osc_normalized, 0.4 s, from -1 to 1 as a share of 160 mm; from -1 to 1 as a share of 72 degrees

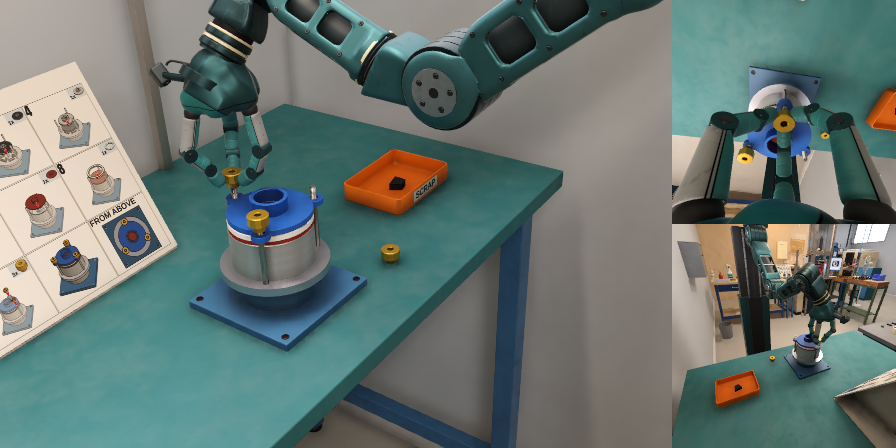R 615 83 1031, 0 0 -100, -37 -93 0, 20, tips 0 -18 151, 16 9 151, -16 9 151. Base. Camera -68 735 1494, 54 -67 -51, -80 -59 -6

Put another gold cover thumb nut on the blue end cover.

[0.009, -0.001, -0.035, 0.000, 0.000, 0.000, 0.93, 0.000, 0.000, 0.000, 0.000, 0.000, 0.000, 0.000, 0.000, 0.000, 0.000, 0.000, 0.000]
